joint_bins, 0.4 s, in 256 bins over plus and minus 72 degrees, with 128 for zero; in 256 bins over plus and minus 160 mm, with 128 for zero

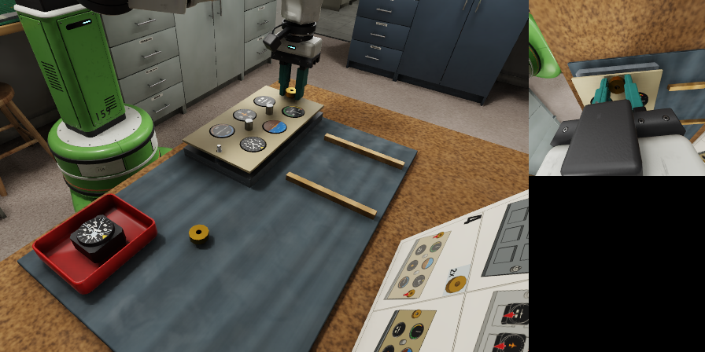R joints 60 69 -107 124 63 -90 -24, 750 -17 64, 0 -1 -100, 100 2 0, 28. Torso joints 473. Camera 1037 -670 421, -35 66 -66, 87 50 4

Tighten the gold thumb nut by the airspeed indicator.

130 119 134 127 124 119 172 61 128
